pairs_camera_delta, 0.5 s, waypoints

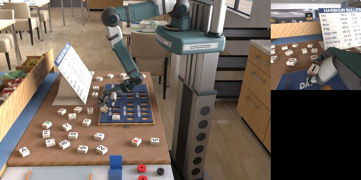R -168 94 1402, -35 91 -23, -88 -22 43, 32, tips 15 14 124, 15 79 126, 6 43 74. Base. Camera 1540, 2 -90 -44

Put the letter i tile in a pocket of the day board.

position x=+0 y=+0 z=+0 rotation rx=+0.4 ry=-0.5 rz=-0.2 grip=-18 thumb thumb_x=+0 thumb_y=+12 thumb_z=+0 index index_x=+0 index_y=-13 index_z=+0 middle middle_x=+0 middle_y=+0 middle_z=+0 | base forward=+0 left=+0 turn_left=+0.0
